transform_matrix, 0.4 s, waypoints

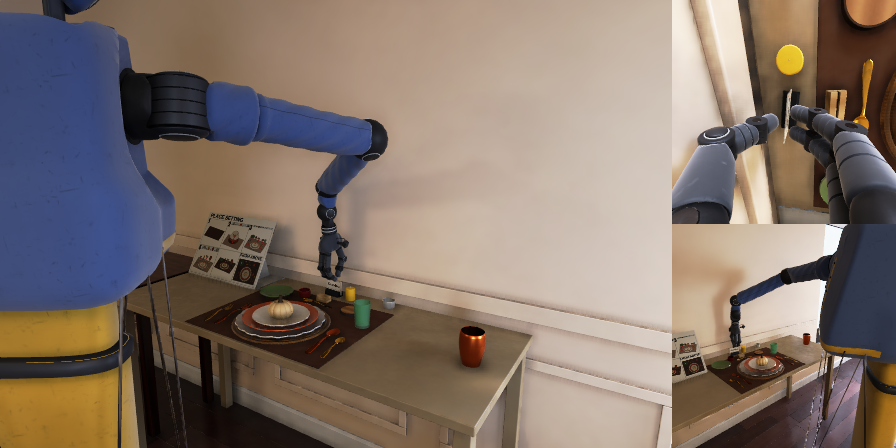R 818 -594 89, 11 -11 -99, -71 68 -16, 14, tips 0 -19 176, 15 17 178, -15 18 178. Base. Camera -981 -546 676, 98 -3 -21, -3 -100 0
matrix: -0.691 -0.714 0.114 0.818 -0.723 0.682 -0.112 -0.594 0.002 -0.160 -0.987 0.089; gripper: 0.014; thumb: 0.000 -0.019 0.176; index: 0.015 0.017 0.178; middle: -0.015 0.018 0.178
base: 0.000 0.000 0.000

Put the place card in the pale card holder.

matrix: -0.692 -0.713 0.116 0.818 -0.722 0.682 -0.113 -0.594 0.001 -0.162 -0.987 0.069; gripper: 0.015
